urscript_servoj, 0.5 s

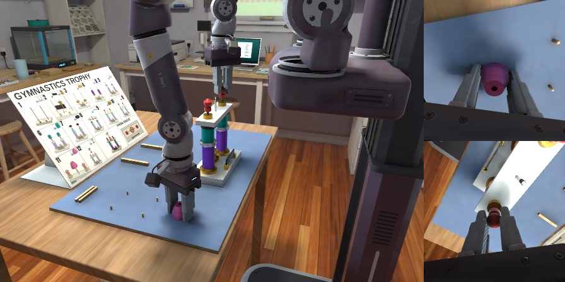R joints -26 22 15 131 0 12 72, 308 -69 245, 0 0 -100, 71 70 0, 21. L joints 13 53 42 97 -1 -13 -122, 312 244 22, 0 0 -100, 94 -35 0, 41. Torso joints 799. Base. Camera 40 790 471, 30 -86 -40, -94 -33 0
servoj([-0.4520, 0.3846, 0.2557, 2.2876, -0.0058, 0.2115, 1.2486]) # right
rq_move(199) # right
servoj([0.2187, 0.9272, 0.7365, 1.6984, -0.0154, -0.2231, -2.1308]) # left
rq_move(145) # left
set_torso([0.799])
set_base([0.000, 0.000, 0.0000])

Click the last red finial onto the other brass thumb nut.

servoj([-0.4532, 0.3956, 0.2620, 2.2819, -0.0054, 0.1999, 1.2496]) # right
rq_move(255) # right
rq_move(171) # left
set_base([0.000, 0.000, -0.0001])
